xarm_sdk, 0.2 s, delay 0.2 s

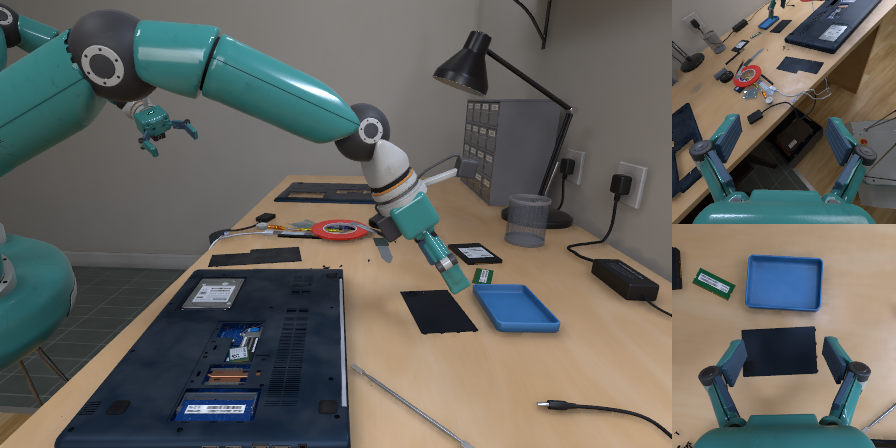R 607 -624 64, 43 -33 -84, -59 -80 1, 89. L 497 90 197, 18 -87 -46, -95 -2 -32, 96. Camera 140 -926 300, 62 73 -29, 76 -65 0
right.set_servo_cartesian([607.1, -623.5, 64.4, 179.2, -33.0, -36.0])
right.set_gripper_position(788)
left.set_servo_cartesian([496.9, 89.5, 196.6, -144.9, -56.1, -118.9])
left.set_gripper_position(850)

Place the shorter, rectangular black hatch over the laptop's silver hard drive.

right.set_servo_cartesian([608.9, -618.9, 61.1, 180.0, -32.3, -36.0])
left.set_servo_cartesian([496.7, 89.4, 196.7, -144.8, -56.1, -119.0])
